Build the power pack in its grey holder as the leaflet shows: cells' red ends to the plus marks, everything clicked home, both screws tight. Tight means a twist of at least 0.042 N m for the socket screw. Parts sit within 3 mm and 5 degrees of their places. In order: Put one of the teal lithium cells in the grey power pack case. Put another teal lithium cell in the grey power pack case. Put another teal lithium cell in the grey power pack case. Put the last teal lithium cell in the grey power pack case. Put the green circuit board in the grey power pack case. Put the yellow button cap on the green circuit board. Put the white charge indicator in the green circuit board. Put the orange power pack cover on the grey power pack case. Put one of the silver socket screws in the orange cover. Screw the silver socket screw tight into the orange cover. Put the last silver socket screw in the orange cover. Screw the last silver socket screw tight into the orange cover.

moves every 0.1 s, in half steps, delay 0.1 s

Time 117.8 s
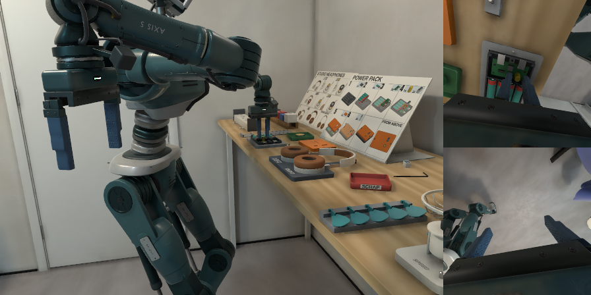C514 R450533379498600499474499403110e508501422 L539577602501600499402501480022e491498656

L511454491500484500500
L520464484500472500500
L527476477501466503500
L529484476501462503500
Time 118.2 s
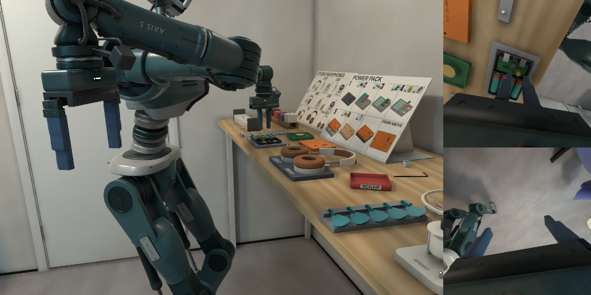C514 R450533379498600499474499403110e508501422 L540568601502600500404501473022e492498655

L527488475500462500500
L529486476501462498500
L529486478500462500500
L529486476500462500500
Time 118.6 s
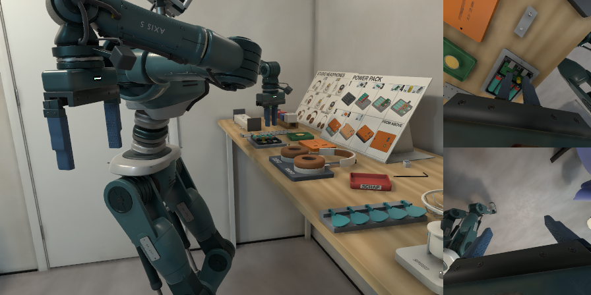C514 R450533379498600499474499403110e508501422 L547564595501600501416501445022e500500653

L527486475500462500500
L527486475500462500500
L529488478500462500500
L529488476500462500500
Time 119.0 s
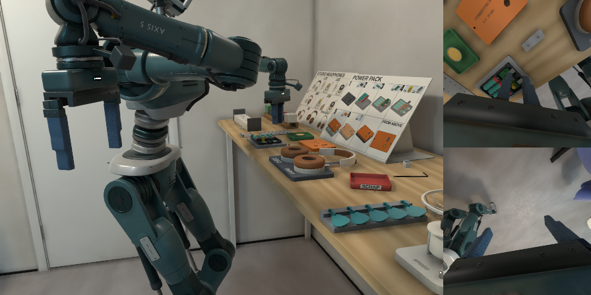C514 R450533379498600499474499403110e508501422 L552561591501600501434501425022e508502650

L529488476500464500500
L529486476500464500500
L527486477500464500500e534496480
L525488477500466500500
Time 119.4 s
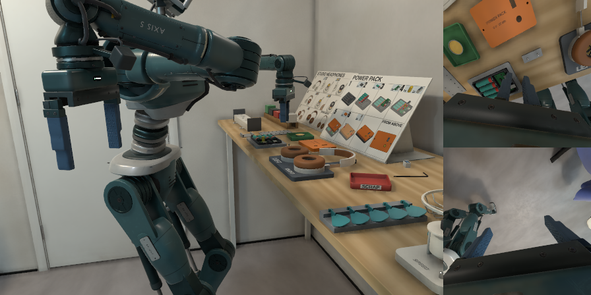C514 R450533379498600499474499403110e508501422 L558559586500600501457501410022e515503646

L523490480500470500500
L518492485500474500500
L512492489500482500500
L509494492498488499500
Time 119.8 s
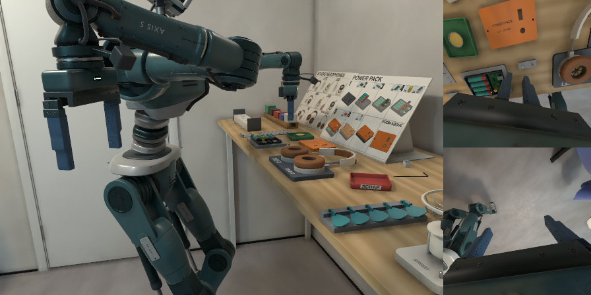C514 R450533379498600499474499403110e508501422 L563557582500600501478501402022e521503643

L506498496
L503500499500498500500
hold
hold
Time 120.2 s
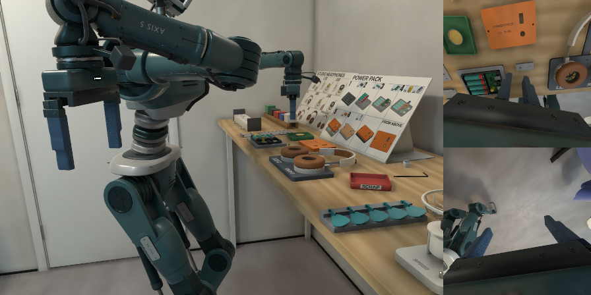C514 R450533379498600499474499403110e508501422 L564556581500600501483500401022e522503642

hold
B501498500
B504493500
B508488500
B511483500
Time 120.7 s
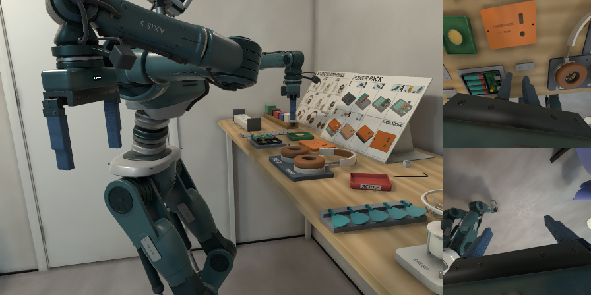C514 R450532378498600499474499403110e508501421 L564556580500600501483501401022e522503641

B513479500
B515475500
B518471500
B520468500
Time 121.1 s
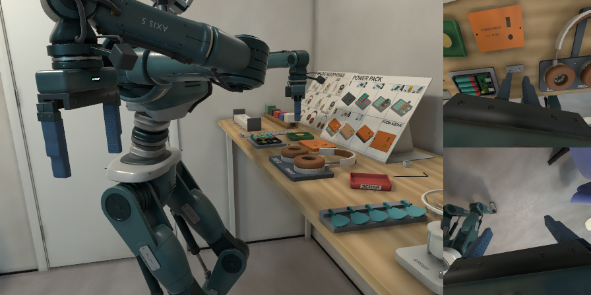C514 R453533370498600499474499403110e511501411 L567556572500600501483501401022e525503631

L501500498 B522466500
B523464500
B524462500
B525461500
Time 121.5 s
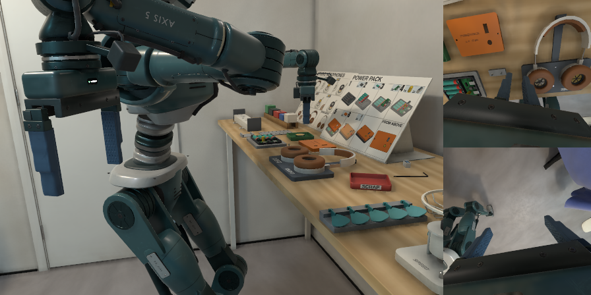C514 R457533355498600499474499403110e516501396 L571556556500600501483501401022e530503615

B525461500
B525461500
B523462500
B522464500
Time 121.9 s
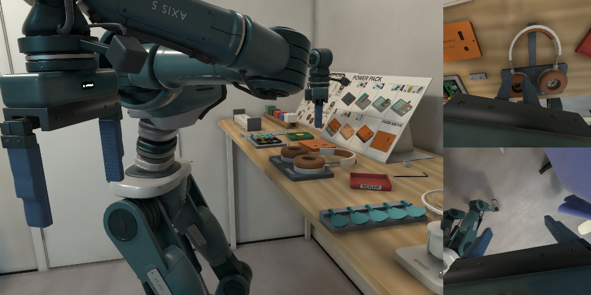C514 R464533334498600499474499403110e521501377 L578556536500600501483501401022e536503597

B521467500
B520469500
B517473499
B515476499
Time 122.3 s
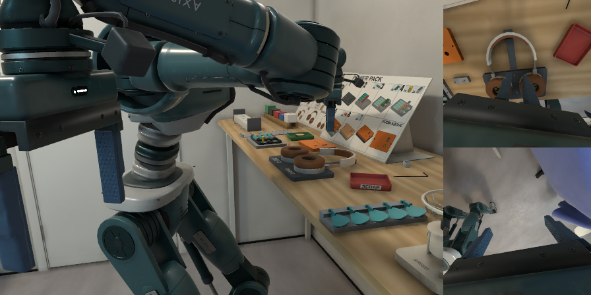C514 R468533320498600499474499403110e526501361 L582556521500600501483501401022e541503581

B512480500
B510485501
B507490500
hold
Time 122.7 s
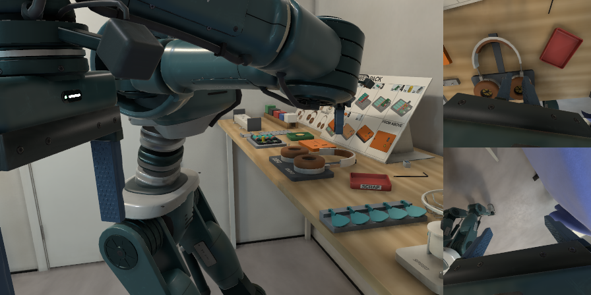C514 R471533308498600499474499403110e529501351 L585556510500600501483501401022e544503571

hold
hold
hold
hold
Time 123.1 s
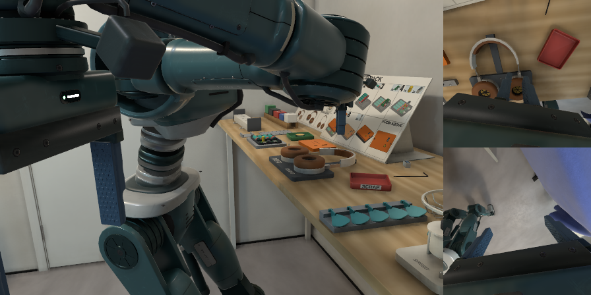C514 R471533307498600499474499403110e529501350 L586556509500600501483501401022e544503570

L501500498500500500504
L505500497501496498500
L510502495499490496500
L518502491499484496500
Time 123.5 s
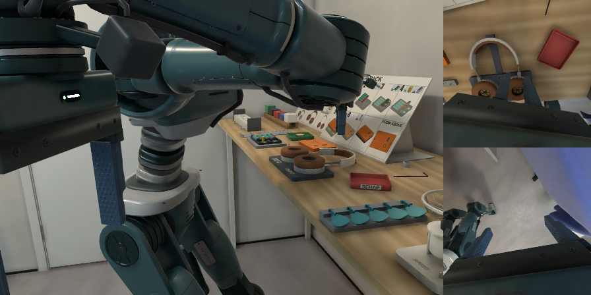C514 R471533307498600499474499403110e529501350 L586556508500600501484501401026e544503570

L523502489499478496500
L530502487499472496500
L533504484499468496500
L538504481500466494500
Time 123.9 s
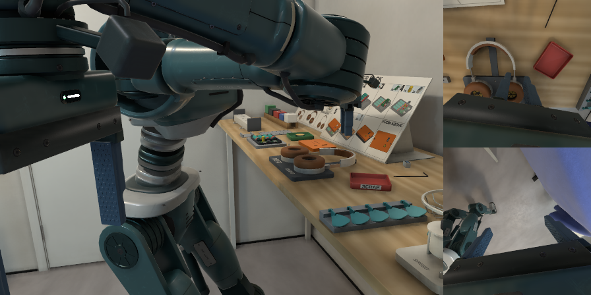C514 R471533307498600499474499403110e529501350 L591556506503600501499501400026e547504568

L538504481502464494500
L538504481502462494500
L538506481502462494500
L538504481501462496500
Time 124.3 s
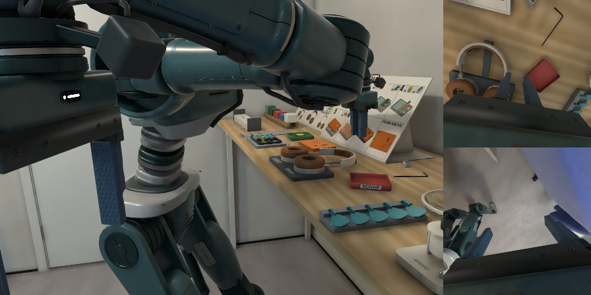C514 R471533307498600499474499403110e529501350 L598557502506600503525501403026e553505562

L540502482501462496500
L540502482502462494500
L538504481502462494500e526500466
L538504481502464494500e527494465
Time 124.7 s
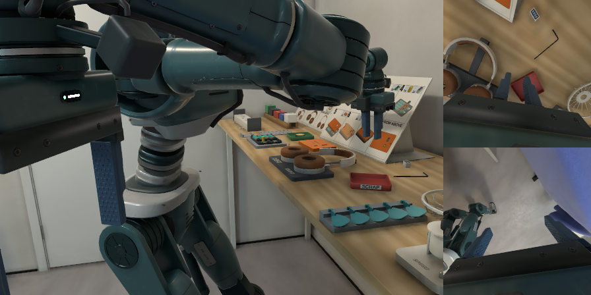C514 R471533307498600499474499403110e529501350 L606558498508599506551501414026e559506556

L538504481504464495500e525500464
L539506484504462495500e527504458
L540508488503462497500
L544510500503462497500
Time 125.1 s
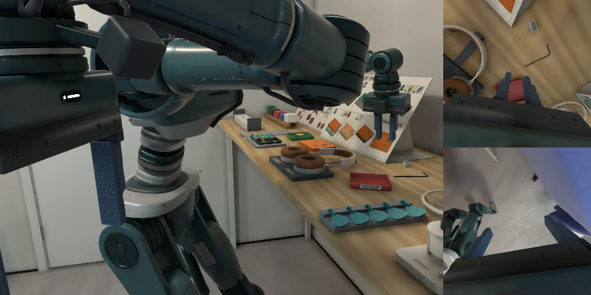C514 R471533307498600499474499403110e529501350 L614559494509599511572501431026e564506548

L547512510503462497500
L551514517503464497500
L552516520505464497500
L552518520505462497500
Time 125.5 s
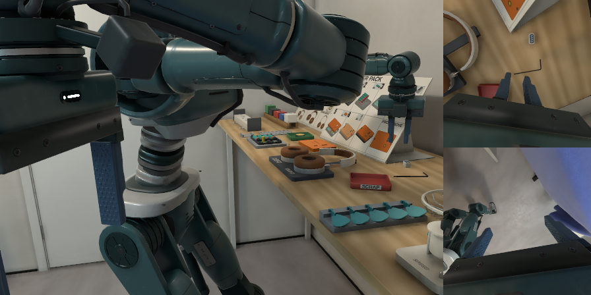C514 R471533307498600499474499403110e529501350 L624561495507599515588501453026e568507541

L552520522505462497500
L548522527505466497500
L542528531505470497500
L530534535505480497500
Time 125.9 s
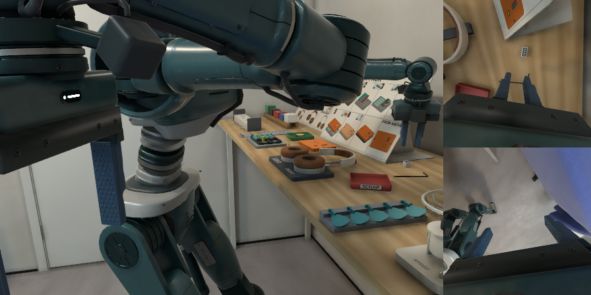C514 R471533307498600499474499403110e529501350 L634565500503598520597502478026e571509532

L517536537505492497500
L508530532505498497500
L504522525505500497500
L502512513
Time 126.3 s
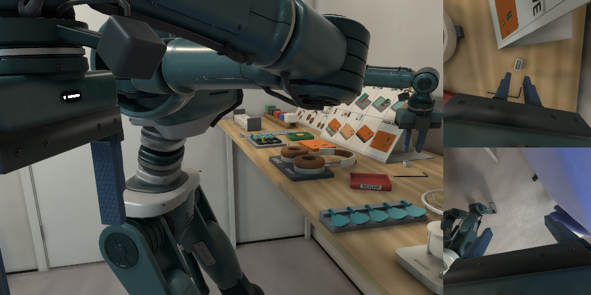C514 R471533307498600499474499403110e529501350 L638572506502597524599501487026e572511529

hold
hold
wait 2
L501504503
L501510504500502500500
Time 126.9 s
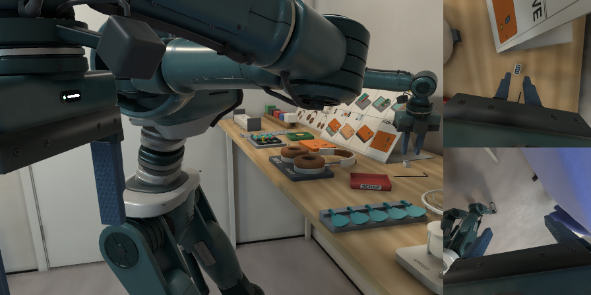C514 R471533307498600499474499403110e529501350 L639574509503597525599501487026e572512529

L500516506
L501518509500502500500
L501520511500504500500
L501522511e499502504
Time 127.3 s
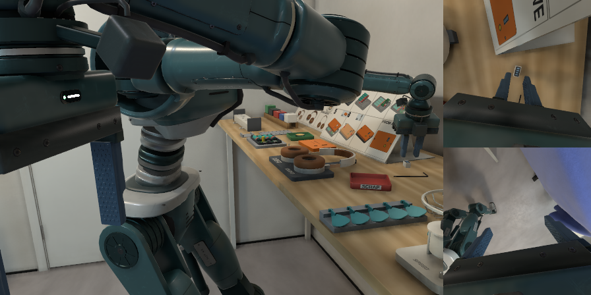C514 R471533307498600499474499403110e529501350 L639577510503597525599501486026e571513530

L501522509
L502520507
L499518504
L501514503
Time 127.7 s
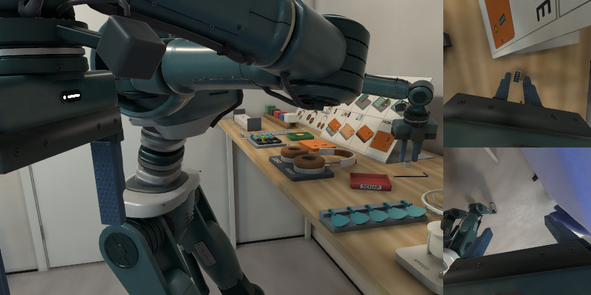C514 R471533307498600499474499403110e529501350 L639581512503597525599501484026e571514530

hold
hold
hold
L500504500
L500506500500500500474
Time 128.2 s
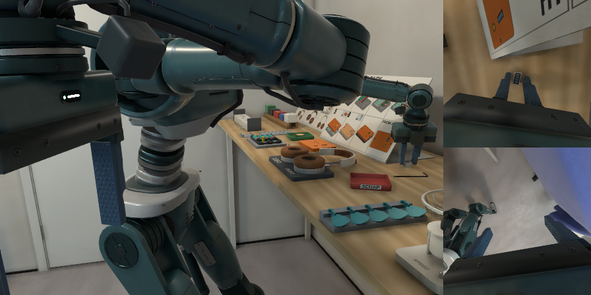C514 R471533307498600499474499403110e529501350 L639583512504597525599501484026e571515529

hold
hold
hold
hold
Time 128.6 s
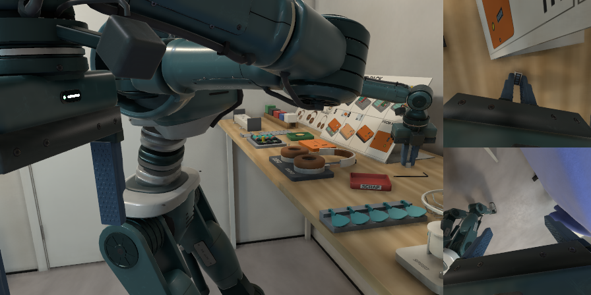C514 R471533307498600499474499403110e529501350 L639584512504597525599500484013e571516529

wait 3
L499490497
L499476491
L501460485
L498450480500502500500
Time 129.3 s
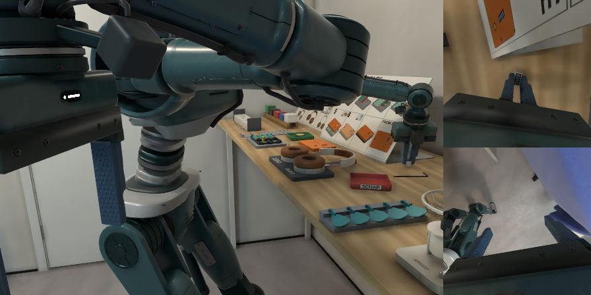C514 R471533307498600499474499403110e529501350 L639581511504597525599500484013e571515530

L490440473500506500500
L479434470500512500500
L458440469499522502500
L437456475499530502500e481476557
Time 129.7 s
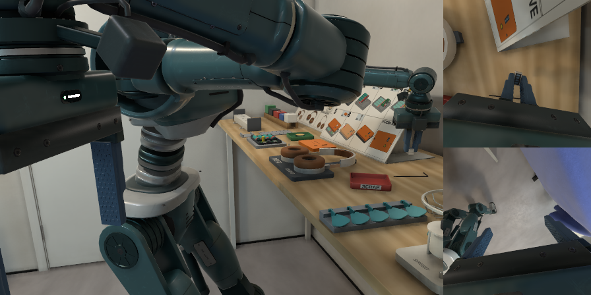C514 R471533307498600499474499403110e529501350 L637570506505597525598500480013e571510532

L425468477499536502500
L420474482501538503500
L420478494501538503500
L424482513499538502500
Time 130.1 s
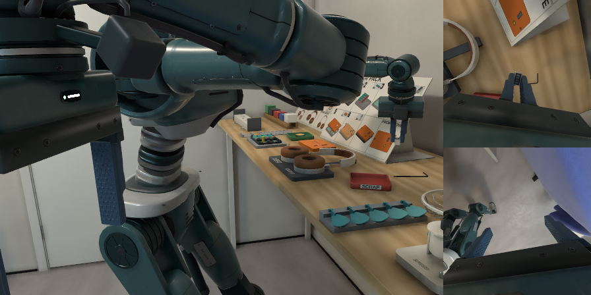C514 R471533307498600499474499403110e529501350 L623561501511597523590500456013e566506544

L430488538499536502500
L435494561499532502500
L440500573499530502500
L441504575499530502500
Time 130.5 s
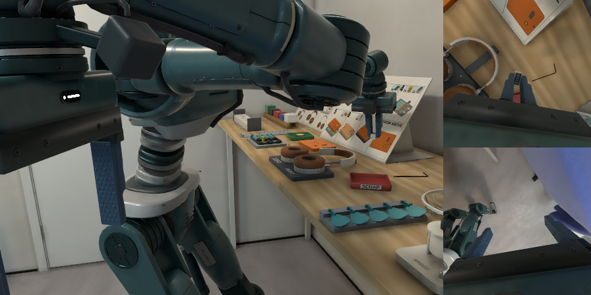C514 R471533307498600499474499403110e529501350 L610559506516597520578501437013e556505558

L442504573500530500500
L444502574500530500500
L444500574500530500500
L444500574499530502500
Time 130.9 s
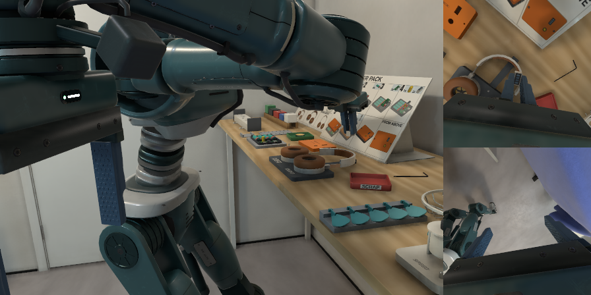C514 R471533307498600499474499403110e529501350 L596559524520597516560500420013e539503574

L444500574501530503500
L444500574502528501500
L443500576500526500500e387484530
L442502578500524500500
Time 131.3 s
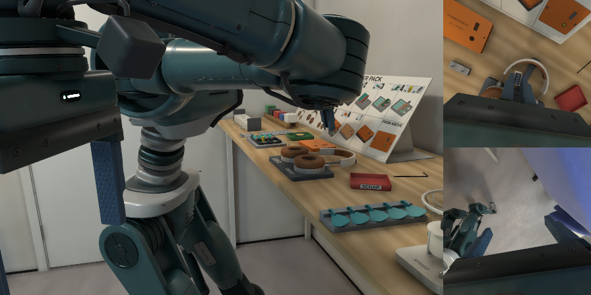C514 R471533307498600499474499403110e529501350 L585559539523597512542501409013e517499583

L445506576500520500500
L446510579501516503500
L452510581499510502500
L455510584500506500500
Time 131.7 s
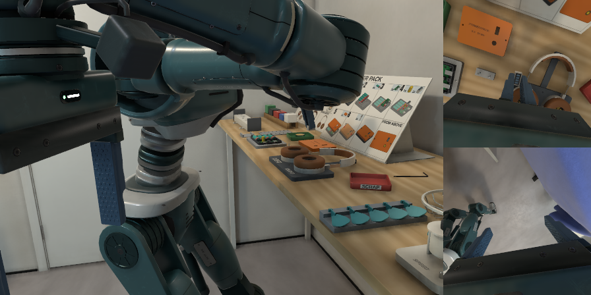C514 R471533307498600499474499403110e529501350 L574560553524597508529501404013e494495585

L456512582500504500500e422492489
L454512582502504501500e431498485
L454512580500504500500
L454512582500506500500
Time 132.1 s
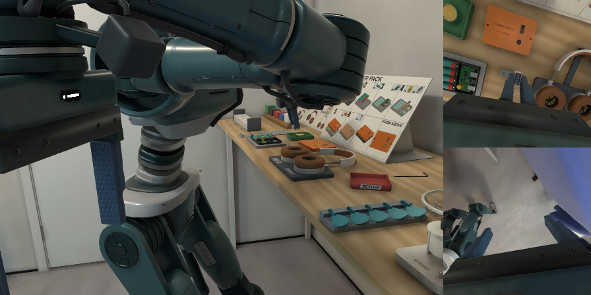C514 R471533307498600499474499403110e529501350 L565562570524597507525500403013e478493582

L454512582500506500500
L454512580502504501500
L457516578502504501500e468506487
L461522571500504500500e473516491
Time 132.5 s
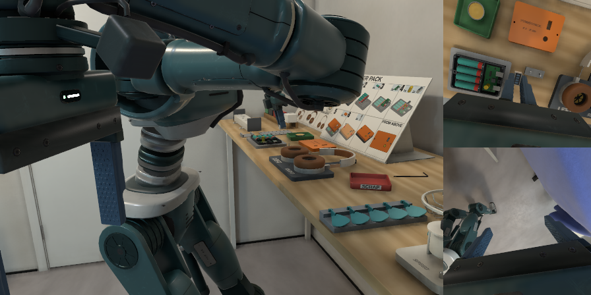C514 R471533307498600499474499403110e529501350 L554565589525597506521501402013e468492579

L471530556e491514497
L482538542502502501500e502508501
L491538527e505512504
L497526516
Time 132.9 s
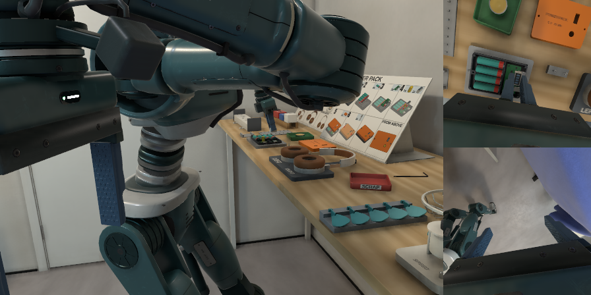C514 R471533307498600499474499404110e529501350 L547570601525597505519500402013e466495578

hold
L499508502
hold
hold
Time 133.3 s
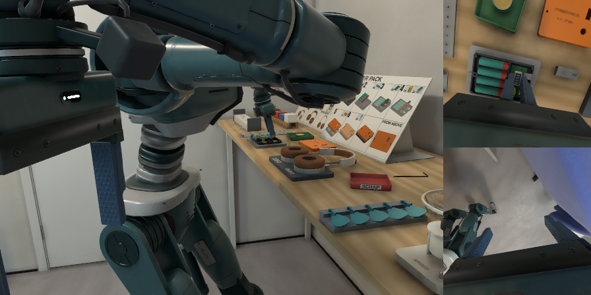C514 R471533307498600499474499404110e529500350 L547575604525597506518501402013e466496578

hold
L500502500
L501504498498500499500
L500508500
L500510500
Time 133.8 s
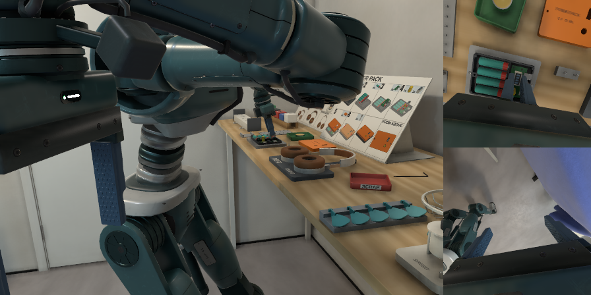C514 R471533307498600499474499403110e529500350 L547575603525597505518501402013e466496578

L500512500
L501512498
L500510500
L500508500
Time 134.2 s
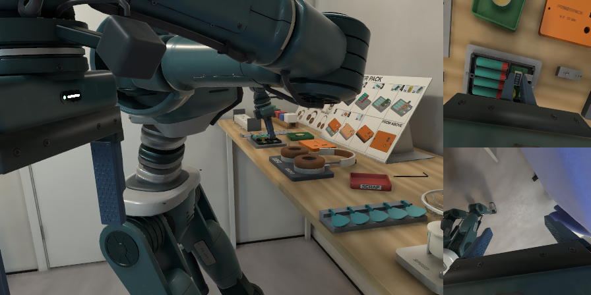C514 R471533307498600499474499403110e529500350 L547577603525597505518500402013e467497579

hold
hold
hold
hold
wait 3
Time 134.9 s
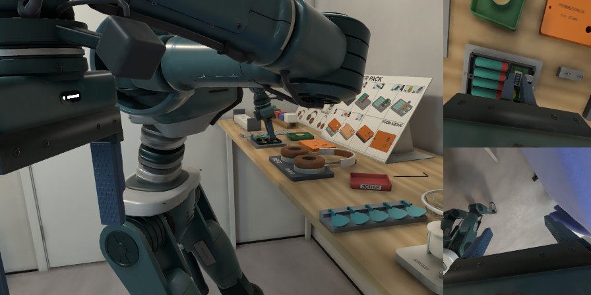C514 R471533307498600499474499403110e529500350 L547578603525597505518500402013e467497579

hold
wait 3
L497502501
L496504501
hold
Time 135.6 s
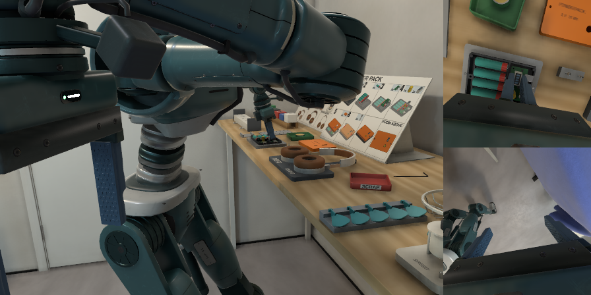C514 R471533307498600499474499403110e529500350 L547579603525597505518500402013e467497579

L496502501
hold
hold
hold
hold
hold
hold
L497500501
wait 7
L497500501
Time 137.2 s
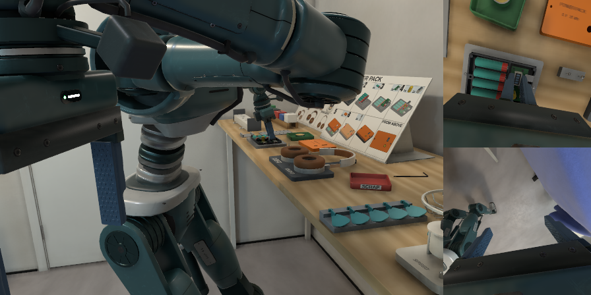C514 R471533307498600499474499403110e529500350 L547579604525597505518500402013e467497579

L499500502
hold
hold
hold
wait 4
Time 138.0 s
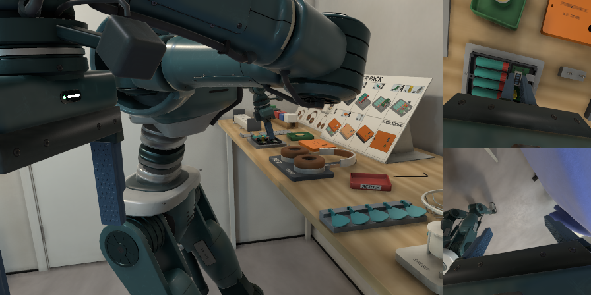C514 R471533307498600499474499403110e529500350 L546579604525597505518500402013e467497579

hold
L501502498
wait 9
L500502500
L500504500
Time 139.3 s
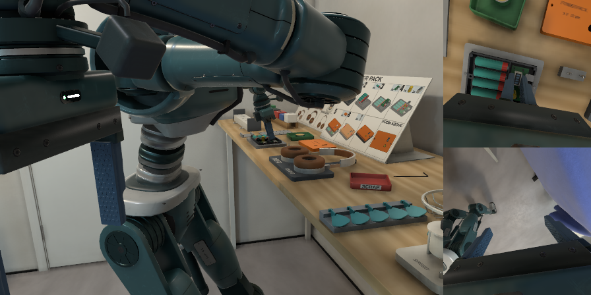C514 R471533307498600499474499403110e529500350 L546579604525597505518500402013e467497579

hold
L502504501
hold
L500504500
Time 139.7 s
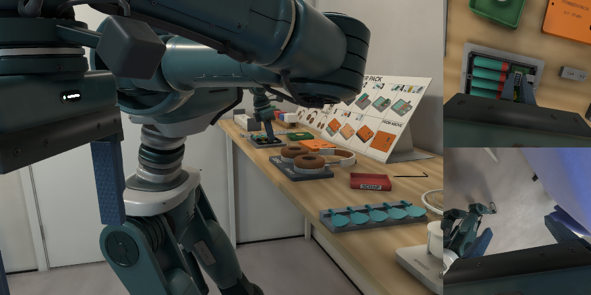C514 R471533307498600499474499403110e529500350 L546580604525597505518500402013e468498579

hold
L500504500
L500504500
L500506500
hold
L500508500
hold
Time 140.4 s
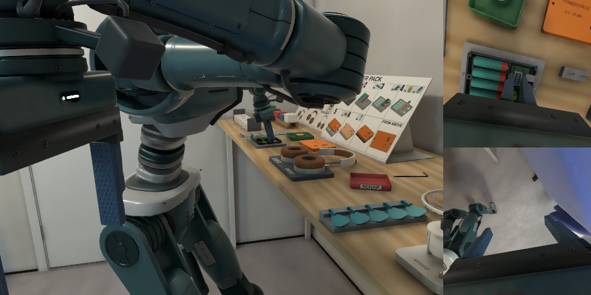C514 R471533307498600499474499403110e529500350 L546580604525597505518501402013e468498579

L500502500
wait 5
L500500500
hold
L500498500
hold
L502496501
hold
